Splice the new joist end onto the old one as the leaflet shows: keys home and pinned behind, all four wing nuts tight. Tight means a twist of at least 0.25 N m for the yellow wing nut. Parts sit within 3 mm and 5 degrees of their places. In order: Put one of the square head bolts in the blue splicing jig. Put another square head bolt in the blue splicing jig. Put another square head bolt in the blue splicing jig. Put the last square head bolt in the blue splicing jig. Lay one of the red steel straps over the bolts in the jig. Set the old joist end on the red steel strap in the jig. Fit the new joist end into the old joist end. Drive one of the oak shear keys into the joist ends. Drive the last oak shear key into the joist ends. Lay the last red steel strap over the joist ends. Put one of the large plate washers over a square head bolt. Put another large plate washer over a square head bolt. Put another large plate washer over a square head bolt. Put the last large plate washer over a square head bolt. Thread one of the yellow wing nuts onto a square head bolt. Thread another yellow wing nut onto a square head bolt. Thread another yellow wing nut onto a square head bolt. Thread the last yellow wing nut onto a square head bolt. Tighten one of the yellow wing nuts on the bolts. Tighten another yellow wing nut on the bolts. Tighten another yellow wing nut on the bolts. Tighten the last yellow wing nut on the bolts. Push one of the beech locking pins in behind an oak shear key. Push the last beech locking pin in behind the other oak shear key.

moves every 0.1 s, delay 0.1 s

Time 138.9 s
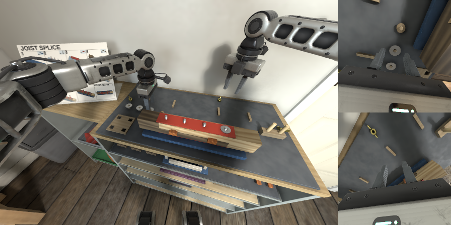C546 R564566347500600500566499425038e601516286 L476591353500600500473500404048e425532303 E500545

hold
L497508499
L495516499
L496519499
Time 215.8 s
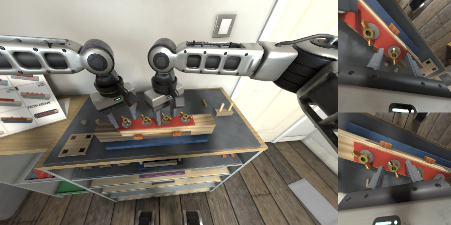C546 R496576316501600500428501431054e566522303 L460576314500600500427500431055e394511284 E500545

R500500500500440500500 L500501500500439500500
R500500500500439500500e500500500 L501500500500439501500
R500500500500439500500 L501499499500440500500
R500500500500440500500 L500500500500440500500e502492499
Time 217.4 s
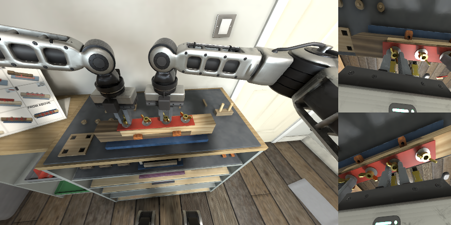C546 R496576317500600501599500484018e566525303 L460576314500600500599500484018e397503284 E500545

R501500500500560500500 L500500500500561500500
R501500500500560499500e498497500 L500500500499560500500
R500500500499561499500 L499500500499560500500e498507500
R500500499500561500500 L499500499500561499500
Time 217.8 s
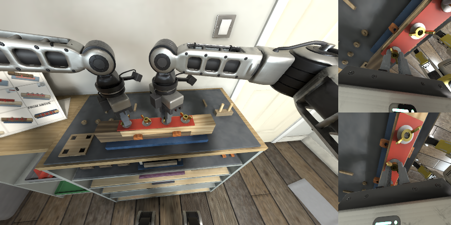C546 R496576317500600501549500413018e567524303 L460576314500600500549500413018e396507284 E500545

R500500499500561500500e500496500 L500500499500561500500e497505500
R501500499499560500500 L500500499500561500500
R501500499499560500500 L500500499499561500500
R500500499500561500500e500496500 L500500499499560500500e500504501
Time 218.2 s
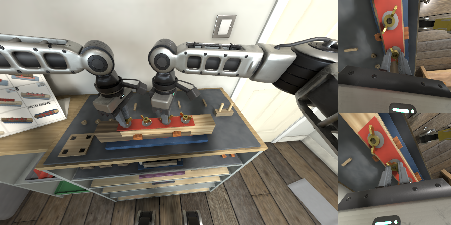C546 R496576317500600501463501407018e566523303 L460576314500600500462501408018e395510284 E500545

R500500499500561500500 L500500499499560501500
R500500499500556500500 L501500498500556501500
R500500499499535500500 L500500499500536500500
R500500499500513500500 L500500499
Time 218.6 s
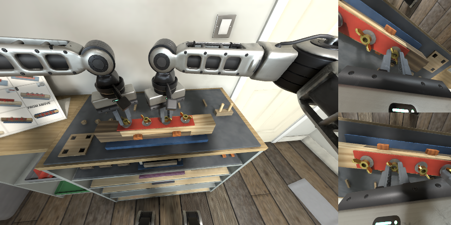C546 R496576317501600500406501465018e566522302 L460576313500600500406500465018e394512285 E500545

L500500499499502500500
hold
hold
R499500499499501500537 L500500499500501500537
R499500498499498500500 L500501499500498500500
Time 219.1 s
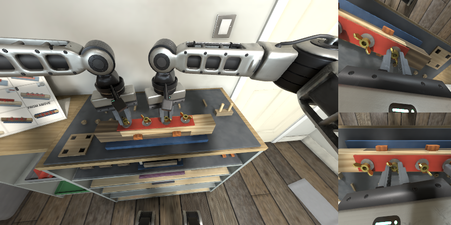C546 R496576317501600501405501470018e566522302 L460576313500600500405500470018e394512285 E500545

R500499499500476500500e500498500 L500500500500476500500e501495499
R500499500500453500500 L500500501500453500500
R500500501500442500500 L500499500500442500500e502493499
R500501501500440500500 L500500500500440500500
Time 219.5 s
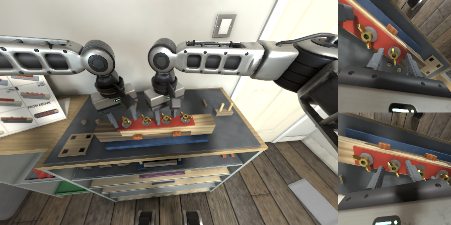C546 R496576316501600500420501439055e566521303 L460576313500600500420500440055e394511285 E500545

R500500500500439500500e501502500 L501500500500440500500
R501499500500439500500 L500500501500440500500
R500499500500440500500 L500500501500439500500e502492499
R500500500500440500500 L500501500500439500500
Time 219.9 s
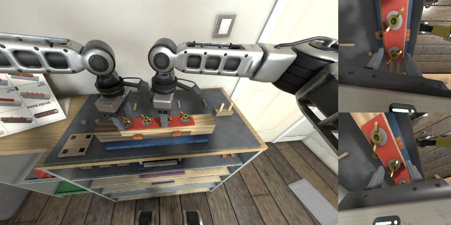C546 R496576316500600500498500400055e566523303 L460576314500600500497500400055e395509284 E500545

R500500500500440500500 L501500500500440500500
R500500500500440500500e500500500 L500500499500440500500e502493499
R500500500500439500500 L500500500500439500500
R500500500500439500500 L500499500500440500500
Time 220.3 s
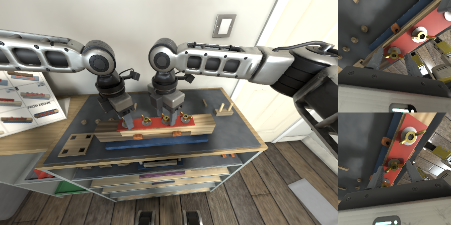C546 R496576316500600500576500435055e566524303 L460576313500600500576500435055e396506284 E500545

R499501500500440500500 L500499500500440500500e502492498
R499500500500444500460 L500500500500443500460
R500500500500463500460 L500500500500463500460
R501501500500489500460e499496500 L500499501500490500460
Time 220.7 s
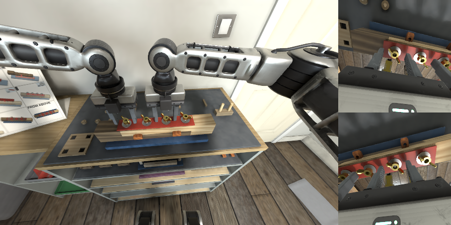C546 R495576316500600500598500517047e566525303 L460576313500600500598500517041e397503284 E500545

R500501500500522500481 L500499501500522500500e499501500
R500501500500547500500 L500500500500547500500
R500501500500559500500 L500500500500558499500e497506500
R500501499500561500500 L500500500500561499500
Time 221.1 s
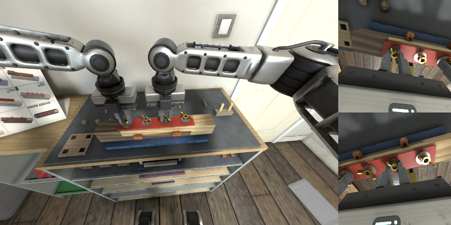C545 R496576316500600500600500496018e566524303 L460576314500600500600500495018e397504284 E500545

R500501499500561500500 L500500500500561500500
R501501500500561500500 L500500500500560500500e498506501
R501501500500560500500 L501500500500560499500
R501501499500560500500e499497500 L501500500500561499500
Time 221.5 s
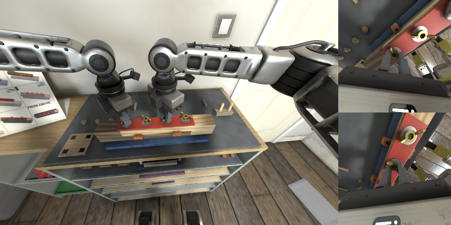C546 R496576316500600501558501419018e567524303 L460576314499600500558500419018e396507284 E500545

R500501499499561500500 L500501499499561500500
R500501499499561500500e499496500 L500501499500561500500e499503500
R500501499499560500500 L500501499500560500500
R500501499500560500500 L500501499499560500500
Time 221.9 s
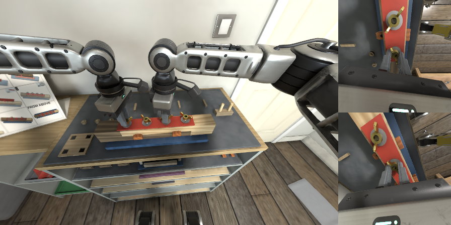C546 R496576316500600501473501404018e566523303 L460576314500600500473500404018e395509284 E500545

R499500499500561500500e498496500 L500501500499561500500
R499500499500557500537 L500501499499557500537
R499500499500536501500 L500500499500536500500
R500500500500510501500 L500500500500510500500
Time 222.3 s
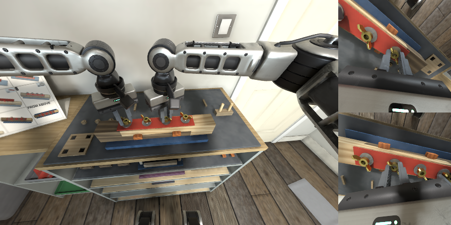C546 R496576316501600501409501459032e566521303 L460576314500600500409500459036e394512285 E500545

R501500500499479500500 L499500500500479500500e501495499
R500500500499453500500 L499500500500453500500
R500500500500442500500e500501500 L500499500500442500500
R501501500500440500500 L500500500500440500500e501494499
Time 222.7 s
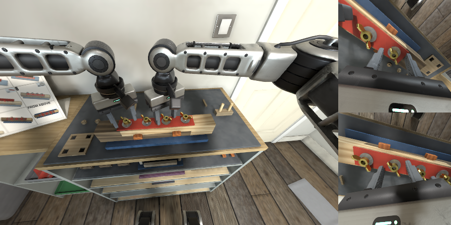C546 R496576316500600500420500439055e566522303 L460576314500600500420500440055e394511285 E500545

R501500500500439500500 L500500500500439500500
R500501500500439500500 L500500499500439500500e502493499
R500501500500440500500 L500500500500440500500
R500500499500440500500 L501500501500440500500
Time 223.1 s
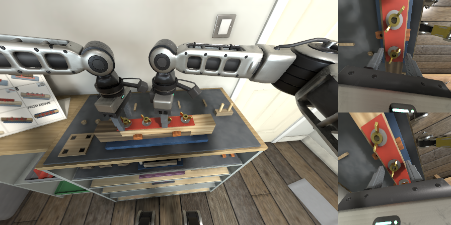C546 R496576316500600500498500400055e567523303 L460576313500600500497500400055e395509284 E500545

R500500499500440500500e500500500 L500500500500439500500e504493500
R500500500500439500500 L500499500500439500500
R500500500500439500500 L500499500500440500500
R500501500500440500500 L500500500500440500500e503492499
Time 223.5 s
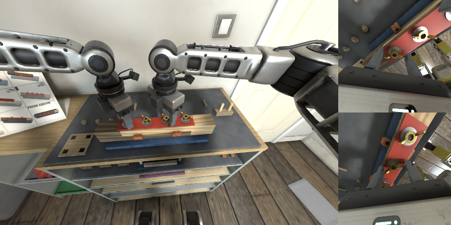C546 R496576316500600500577500436055e567524303 L460576314500600500576500436055e396506284 E500545

R500500500500440500500 L500500500500440500500
R500499500500444500500e500499500 L500500499500444500500
R499500500500464500500 L500500499499464500500
L500500500
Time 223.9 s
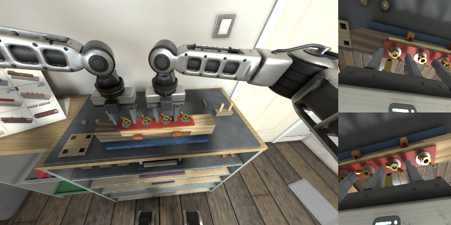C546 R496576316500600500599500517055e566525303 L460576313500600500599500517055e397503283 E500545

R500500500500498500500 L500500500500498500500
L500500500
hold
R500500500500500500460 L500500501500500500460
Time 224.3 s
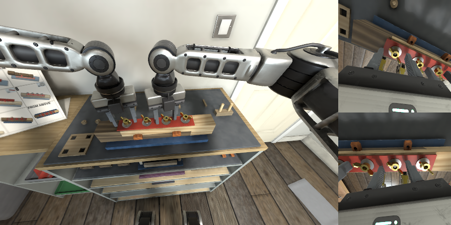C546 R496577316500600500596500529055e566525303 L460576313500600500596500529055e397503284 E500545

R500500500500499500460 L500500500500499500460
R500500500500503500460 L500501500500503500460
R499500500500524500478 L499501500500524500491
R499500500500547500500 L499501500500547500491e498505500
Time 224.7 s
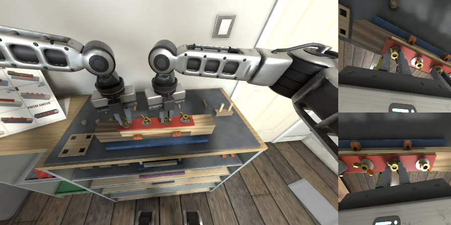C546 R496577316500600500596500528018e566525303 L460576314500600500596500527019e397503284 E500545

R499500500500558500500 L500501500500558500491
R500500500500560500500e501496500 L501501499500561500500e498506501
R500500500500561500500 L501501499500561500500
R500500500501561500500 L500501499500561499500
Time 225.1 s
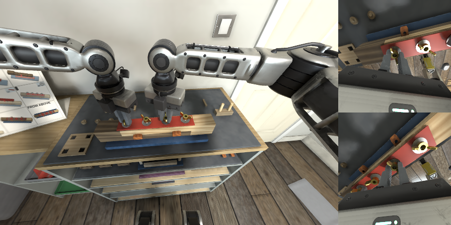C546 R495576316500600500588500453018e566525303 L460576314500600500588500452019e396505284 E500545

R501500500500560500500 L500501499499560499500e499506501
R501500500500560500500 L500501499499560500500
R501500500500561500500e499496500 L500501499499561500500
R501500499500561500500 L500501499499561500500
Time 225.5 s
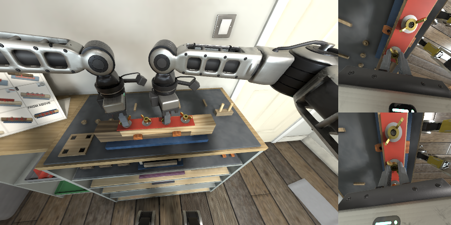C546 R496576316500600501518501402018e566524303 L460576314500600500518501402019e395508284 E500545

R501500499499561500500e500495500 L500501499499560500500e500505501
R501499499499560500500 L500501499499560500500
R501499498499560500500 L500501499499561500500
R500499498500557500537 L499501499500557500537e500504501
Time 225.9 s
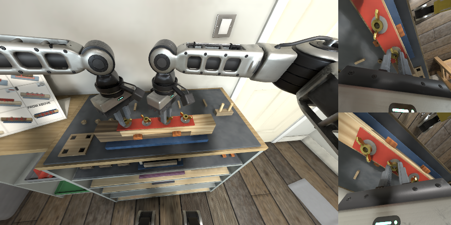C546 R496576317500600501434500425018e567522303 L460576314500600500434500425019e395511284 E500545

R500499498500537500500 L500501499500537500500
R500499498500510500500 L500500500500511500500
R500500500499478499500 L500500500500478500500
R500501500499453499500e500501500 L500500500500452500500
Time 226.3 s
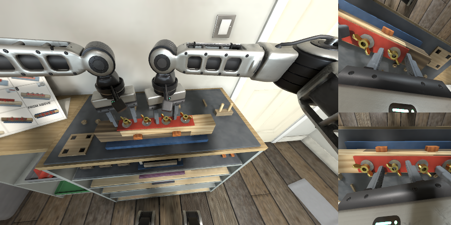C545 R496576316500600501405500469055e567522303 L460577314500600500405500470056e394512285 E500545

R500500500500442500500 L500500500500441500500e501494499
R501499500500440500500 L501499500500440500500
R500500500500439500500 L501499500500440500500e503493500
R499500500500439500500 L500500500500440500500
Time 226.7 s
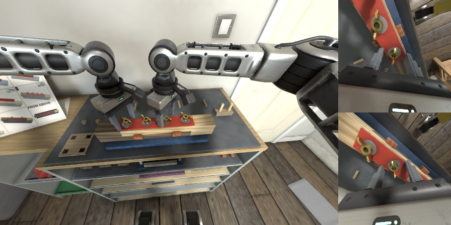C545 R496576316500600500454500411055e567523303 L460576314500600500454500411056e395510285 E500545

R499500500500440500500 L500500500500440500500
R500500501500440500500e499501500 L500500500500439500500e503493499
R500501501500440500500 L500500500499439500500
R501500500500440500500 L500499500500440500500
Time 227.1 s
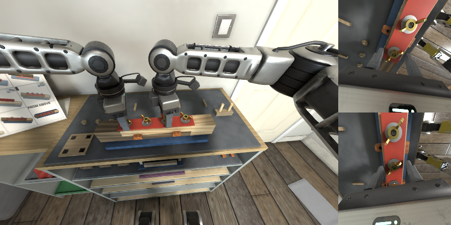C545 R496576316500600500541500409055e566524303 L460576313500600500541500409056e395508284 E500545

R501500499500439499500 L500500500500440500500e503492499
R500499500500439500500 L500500500500440500500
R499500500500440500500e500499500 L500500500500439500500
R500501500500444500460 L500500500500443500460
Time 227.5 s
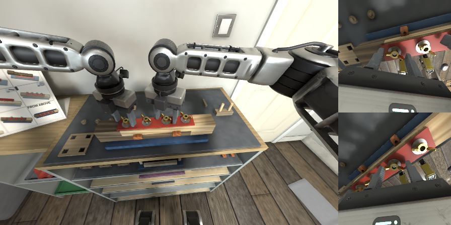C545 R496576316500600500597500476055e566525303 L460576313500600500597500474056e396504284 E500545

R500500500500463500460 L500500500500464500460
R501500500500489500460 L500500500499490500460
R500501500500522500480 L500500500499522500477e501501501
R500501500500547500500 L500501500500547500500
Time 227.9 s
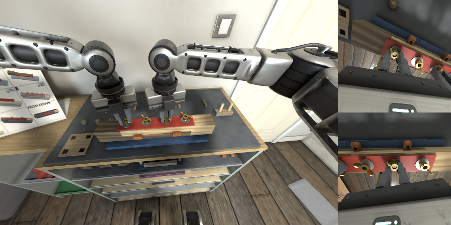C546 R496576316500600500596500528018e566525303 L460576314500600500596500527019e397503284 E500545

R500501500500559500500e499497500 L500500499500558500500
R500501500500561500500 L500500499500560500500
R501501500500561500500 L500500499500561499500e498505500
R501501500500560500500 L500500500500561499500
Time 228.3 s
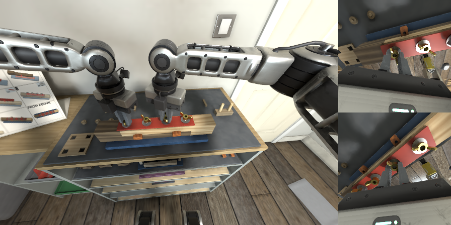C546 R496576316500600500588500452018e567524303 L460576313499600500588500452019e396506284 E500545

R501501500500560499500 L501500500499561500500
R501500499499561499500e499496500 L501500500499560500500e499506502
R501501499499561500500 L501500499499560499500
R501501499500560500500 L500500499500561499500
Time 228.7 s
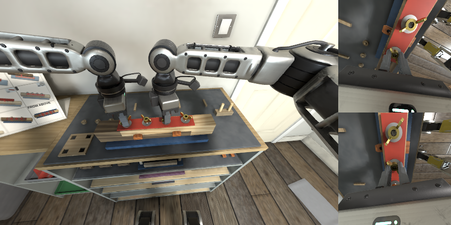C546 R496576316500600501518501402018e567524303 L460576314499600500517500402019e396508284 E500545

R501501499500560500500e500497500 L500500499500561500500e498505500
R501501499499561500500 L500500499499560500500
R501500499499561500500 L500500499499560500500e500504501
R500500498500556500500 L500501499500557500500
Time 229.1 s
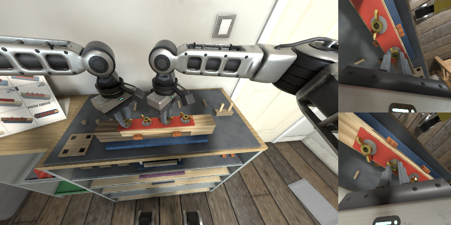C546 R496577317500600501434501425018e567523303 L460576314500600500434500425019e395511285 E500545

R500500498500536500500 L500501499500536500500
L500500499500513500500
hold
hold
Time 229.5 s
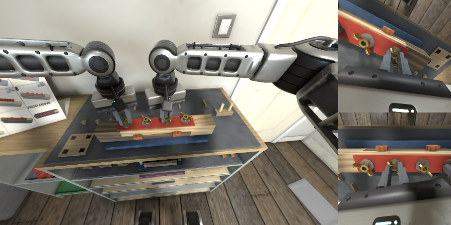C546 R496577316500600501405500470018e567522302 L460576313500600500405500470019e394512285 E500545

R499500498499501500537 L500500499499501500537
R499500498499497500500 L500500499499498500500
R500500499500476500500e500498500 L500500500500476500500e500496499
R500500500500453500500 L500500501500453500500
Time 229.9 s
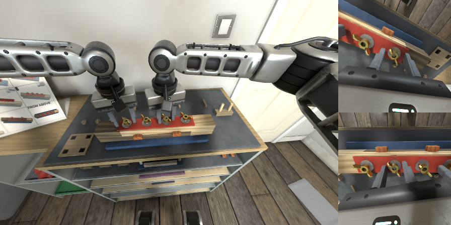C546 R496577316500600500405500469054e566523303 L460577313500600500405500469056e394513285 E500545

R500499500500442500500 L500500501500442500500
R500500500500439500500 L500500501500440500500e501494499
R500500500500439500500 L500500500500439500500
R500500500500440500500e499500500 L501499500500439500500e502492499
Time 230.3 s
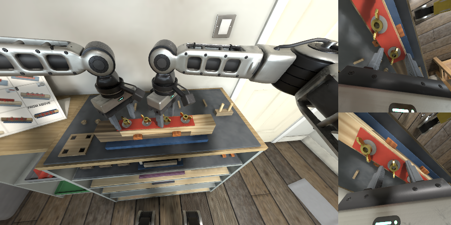C546 R496576316500600500454500411055e567523303 L460577313500600500454500411056e395511285 E500545

R500500501500440499500 L500500500500440500500
R500500501500439499500 L500500500500440500500
R499500500500439500500 L500500500500440500500e502493499
R499500500500440500500 L500500500500440500500
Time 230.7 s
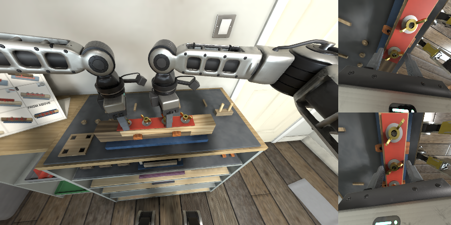C545 R496576316501600500541500409055e566524303 L460576314500600500541500409056e395508284 E500545

R500500500500440500500e500500500 L501500500500439500500
R500501500500440500500 L500500500499439500500e503492499
R500501501500440500500 L499500500500440500500
R500501501500443500460 L500500499500444500460
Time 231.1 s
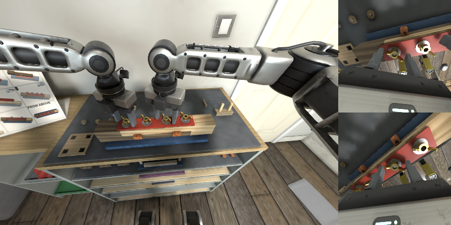C546 R496576316500600500597500475055e566525303 L460576314500600500597500475056e396505284 E500545

R500500500500463500460 L500501499500464500460
R500499500500490500460 L500501500500489500460
R500499500500522500500 L500501500500521500500e501500501
R500500500500547500500 L500500500500547500500
